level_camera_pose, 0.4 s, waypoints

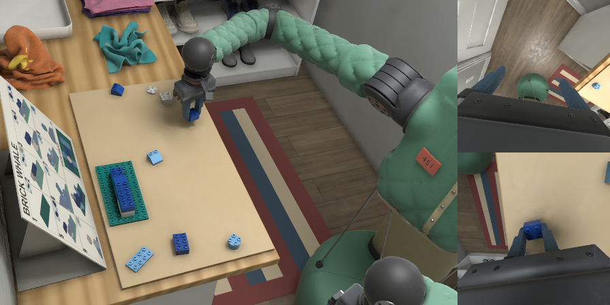R 47 1078 1138, 0 100 0, -79 0 -61, 30. L 344 893 397, 0 100 0, -65 0 76, 110. Camera 1134, 10 73 68, 99 -14 0
R512770534500600500421500439030 L586723349500600500435500576110

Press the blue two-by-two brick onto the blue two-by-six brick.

R509766530500600500419500441000
